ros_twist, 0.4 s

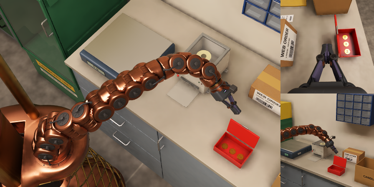R 857 33 1057, 53 -55 -64, -72 -69 0, 0. Camera 527 -726 2549, -4 51 -86, 99 -8 -9

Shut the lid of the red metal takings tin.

twist: {linear: {x: 0.030, y: -0.043, z: -0.053}, angular: {x: 0.00, y: 0.01, z: 0.01}}
gripper: {position: 0.001}
